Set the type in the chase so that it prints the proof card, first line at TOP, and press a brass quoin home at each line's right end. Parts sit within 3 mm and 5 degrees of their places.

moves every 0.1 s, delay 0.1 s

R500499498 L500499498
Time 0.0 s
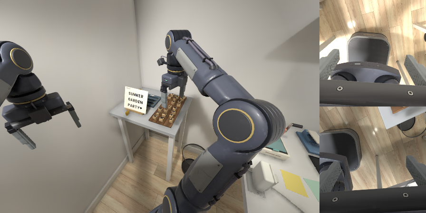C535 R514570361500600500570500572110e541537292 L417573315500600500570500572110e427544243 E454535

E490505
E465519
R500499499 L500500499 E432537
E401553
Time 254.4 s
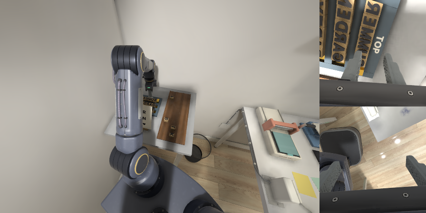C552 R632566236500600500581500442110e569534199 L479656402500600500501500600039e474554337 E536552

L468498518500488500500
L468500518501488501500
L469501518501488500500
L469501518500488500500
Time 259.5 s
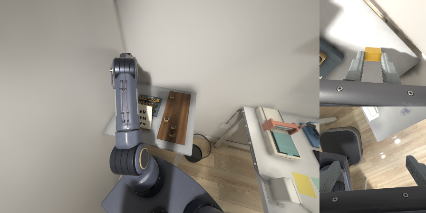C552 R632566236500600500581500442110e569534199 L448657421500600500459500591027e465570350 E536552

L524492477500510500500e505477483
L526496475500511500500
L526498475500511500500
L526498475499511500500
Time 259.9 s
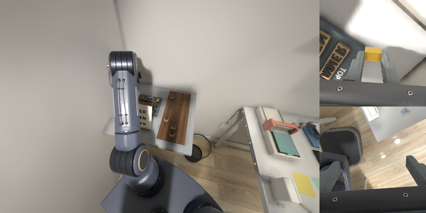C552 R632566236500600500581500442110e569534199 L457653412500600500472500596027e467560342 E536552

L527498474499512500500
L527498475500511500500
L527498475500511500500
L526498476500511500500
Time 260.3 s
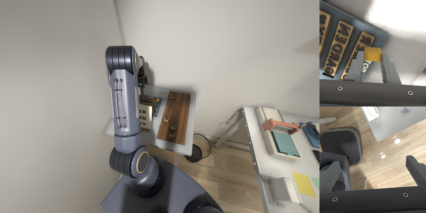C552 R632566236500600500581500442110e569534199 L469653402500600500488500599027e470552335 E536552

L526499476500511500500
L525500475500511500500
L525500474500511500500
L526500474499511500500
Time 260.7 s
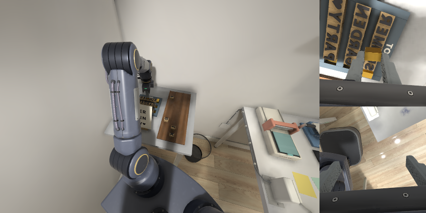C552 R632566236500600500581500442110e569534199 L480653392500600500504500600027e472547330 E536552

L527501475499511500500
L523503478500510500500
L518506483500508499500
L510511490500505499500
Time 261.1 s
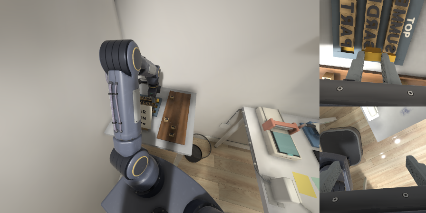C552 R633566236500600500581500442110e569534199 L491654381500600500521500598027e474544325 E536552

L504515496
L500512499
L500506500
L500502500
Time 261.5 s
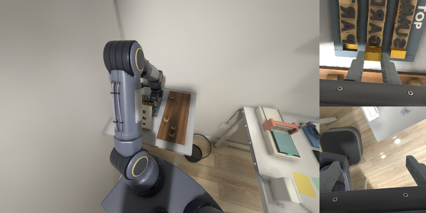C552 R633566236500600500581500442110e569534199 L493659380500600500524500597027e475546327 E536552

hold
hold
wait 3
L498499500
hold
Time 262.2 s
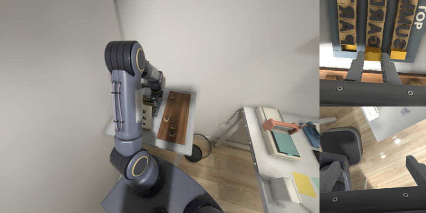C552 R632566236500600500581500442110e569534199 L494660380500600500524500597027e475546327 E536552

hold
hold
L500500499500499500500
L501500499500498500500
L501502499
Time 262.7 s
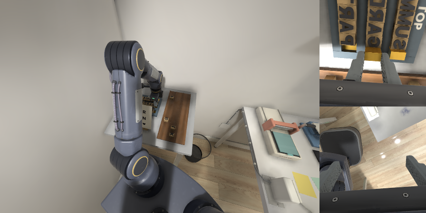C552 R632566236500600500581500442110e569534199 L493660380500600500524500597027e475546328 E536552

L500503499
L500504499
L500504499
L500504499
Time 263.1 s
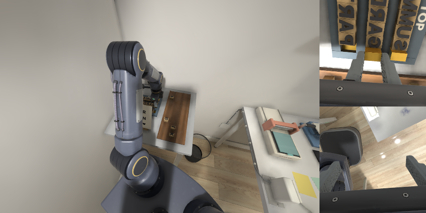C552 R632566236500600500581500442110e569534199 L494661380500600500522500597027e476547328 E536552

L500504499
L500504499
L500503499
hold
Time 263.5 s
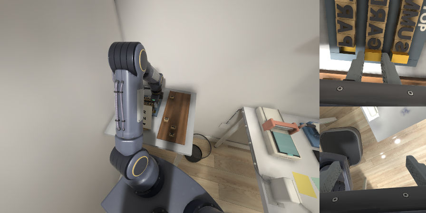C552 R632566236500600500581500442110e569534199 L494663380500600500523500597027e477547329 E536552

hold
L500502499
L500503499
L500504499
L500505499
L500506499
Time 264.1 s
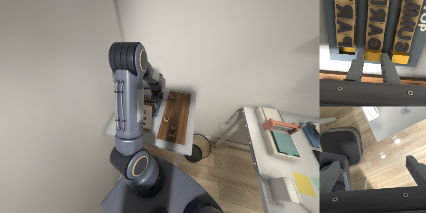C552 R633566236500600500581500442110e569534200 L494664380500600500523500597027e477548330 E536552

hold
L500507499
L500508499
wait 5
L500506499
L500504499
L500503499
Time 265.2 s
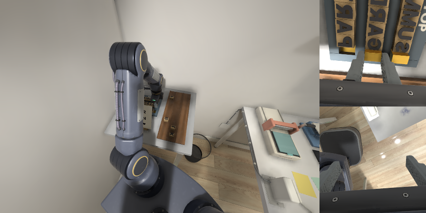C552 R633566236500600500581500442110e569534200 L494664380500600500523500597027e477548330 E536552

L500501499
L500499498
L500498498
hold
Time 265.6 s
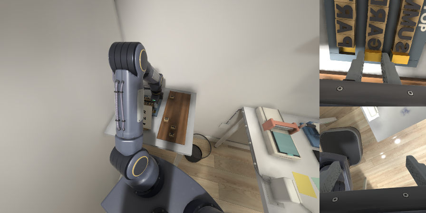C552 R633566236500600500581500442110e569534199 L494664380500600500523500597027e477547329 E536552

L500497499
hold
hold
L500499499
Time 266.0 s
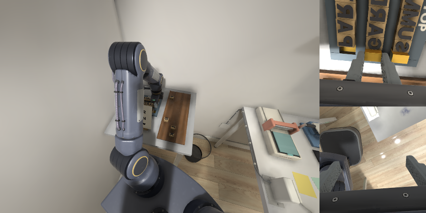C552 R632566236500600500581500442110e569534199 L494663380500600500523500597027e477547329 E536552

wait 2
L500501499
L500502499
L500503499
L500504499
L499506499
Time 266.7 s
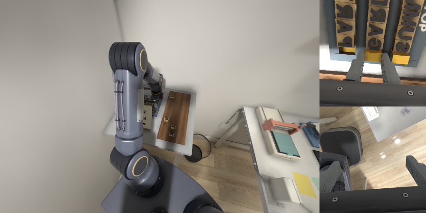C552 R632566236500600500581500442110e569534199 L494664380500600500523500597027e477548330 E536552

L499507499
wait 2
L499506499
L499504499
L499502499
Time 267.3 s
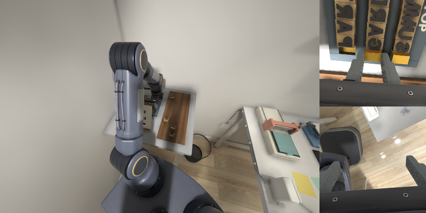C552 R633566236500600500581500442110e569534200 L494664380500600500523500597027e477548330 E536552

L499501500
L499500500
hold
hold
